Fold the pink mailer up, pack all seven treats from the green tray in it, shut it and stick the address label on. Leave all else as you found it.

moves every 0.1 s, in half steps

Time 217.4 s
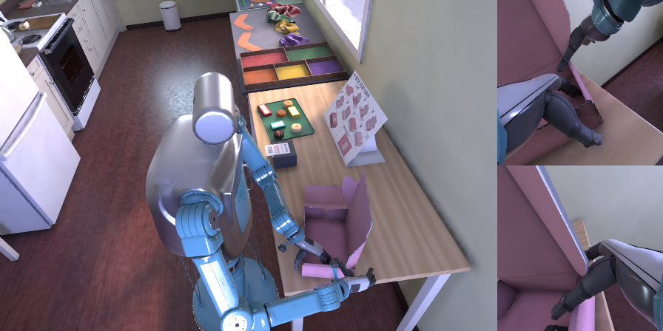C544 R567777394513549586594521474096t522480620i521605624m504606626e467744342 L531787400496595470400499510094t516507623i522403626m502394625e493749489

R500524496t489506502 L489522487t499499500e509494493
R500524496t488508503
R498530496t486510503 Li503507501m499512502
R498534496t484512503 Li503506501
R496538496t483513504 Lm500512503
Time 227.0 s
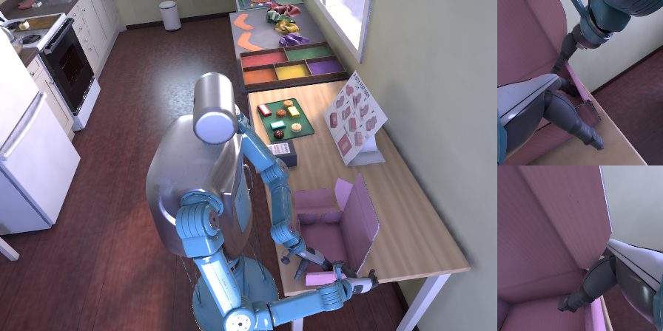C544 R569778393514550586593523472096t516493623i521602626m504606626e469743343 L531787391496595469400496499096t515512623i520404627m504394625e503740479

Li503504501
R500508500 Lt499499500i503503500
R500512502 Li503501500
R500512502 L496510496i504500500
R500514500t497501500 L497510494e508492497
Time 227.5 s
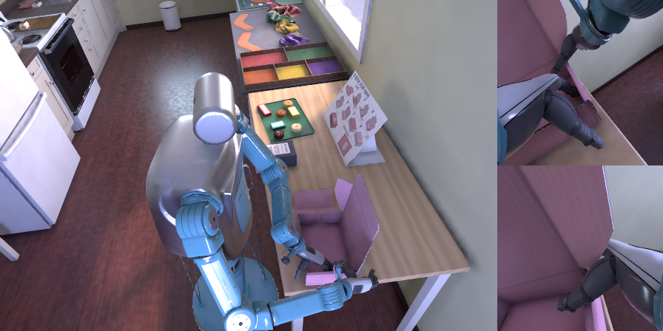C544 R569779394514550586593523472096t517492623i521602625m504606626e470744343 L531787391496595470400496499096t515511623i520404627m504394625e503740479

R500516498 L495510491i504499500e513488495
R500520498 L495510489t500501500e511490493
R498522498t494502500 L495510489e507494495
R498524498t493502500 Li504499500
Rt491502500 Lt501500499
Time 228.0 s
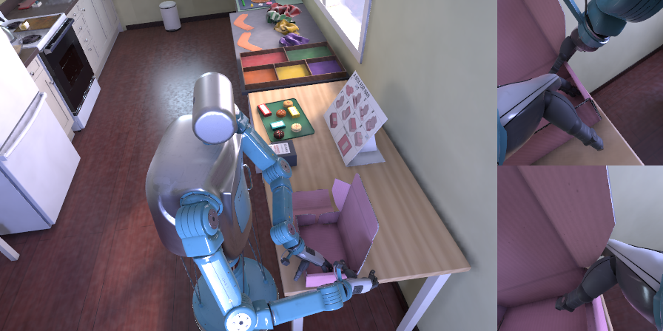C544 R570780394514550585593523471096t521492623i521602625m504606626e470744344 L530787391496595470400495499096t515512623i520403626m504393625e505738478

R496522498t490502500 Li504499499
Li504499499
Lt500501500i504498499
Lt500500501i504501501
Rt491503500 Li504502501
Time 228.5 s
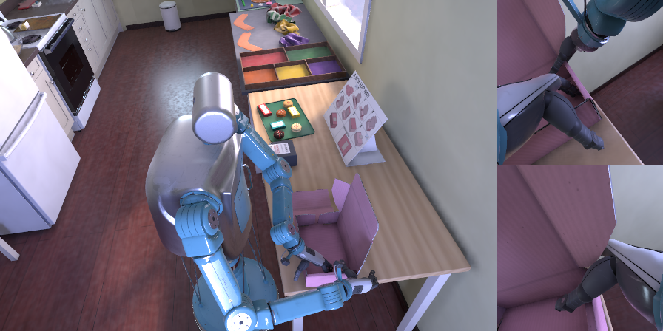C544 R570780394514551585593524471096t520491623i521602625m504606626e470744343 L530787391496595470400495499096t516513623i521402626m504393625e505738478

Li504503501
Rt492503500 Li504501500
Lt499499500
Li504502500
Rt492502500 Li504503501
Li504504502
Li504505502
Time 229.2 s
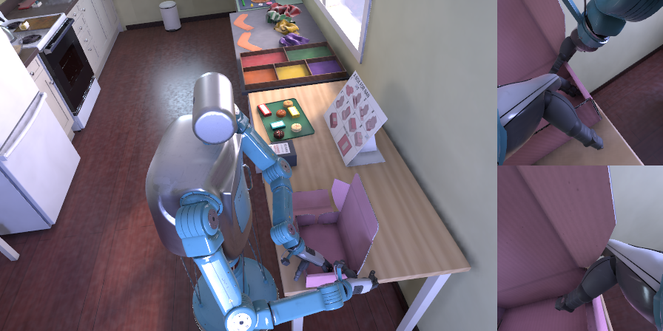C544 R570780393514551585593524471096t521492623i521602625m504606626e470744343 L530787390496595470400495499096t515512623i521403626m504394625e506738478

Li504503501
Li504501500
Lt500501500i505500500
Li505500500
Li505499500
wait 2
Lt501499501
Li505499500
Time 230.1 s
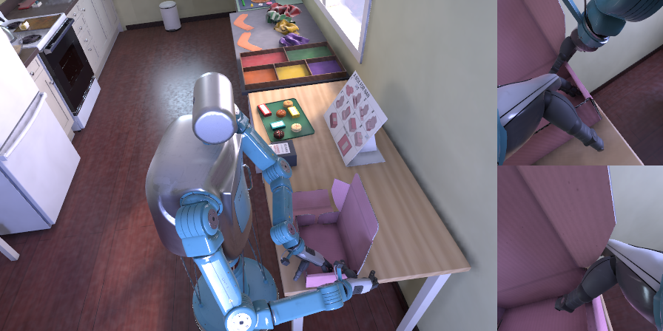C544 R570780393514551585593524471096t521491623i521602625m504606626e470744343 L530787391496595470400495499096t515513623i521403626m504393625e506738478

Lt501498501i505498500
Li505498499
hold
Lt499499500i505497498
Li505495498
Li505493497
Li505492497m497506502
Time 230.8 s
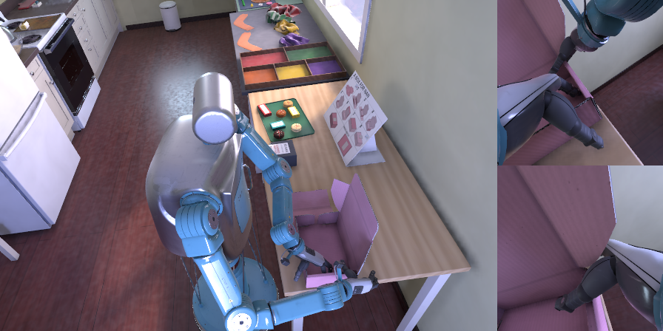C544 R570780393514551585593524471096t521491623i521603625m504606626e470744343 L530787390496595470400495499096t515511623i521402627m504393625e505738478

Lt500501500i505490496
Li505489496
Li505488496
Li505487495
Li505487495
hold
Li505490496
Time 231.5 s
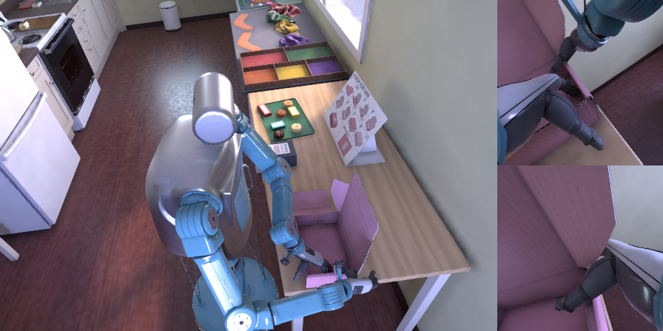C544 R570780393514551585593524471096t521491623i521603625m504606626e470744343 L530787390496595470400495499096t515512623i522395624m504393625e505738478

Lm498508502
hold
Li504494497
hold
Li504497498
Lm498508501
Li503497499
